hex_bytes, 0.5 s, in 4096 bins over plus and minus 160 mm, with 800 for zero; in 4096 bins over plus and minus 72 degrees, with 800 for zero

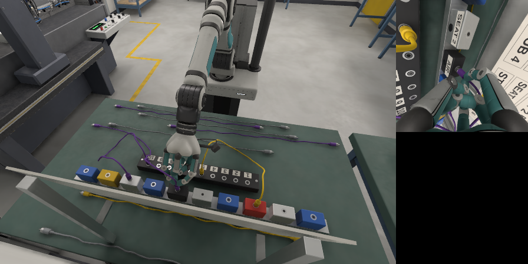R -62 520 263, -17 76 -63, -71 -53 -46, 24, tips 0 23 110, 11 4 142, -16 -18 82, -1 12 142, -23 -8 146. Base. Camera 619, 0 75 66, 100 0 0

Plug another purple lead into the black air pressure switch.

86F89B7B6800800800DE8800800800800800800800800800800800800800800800800800800
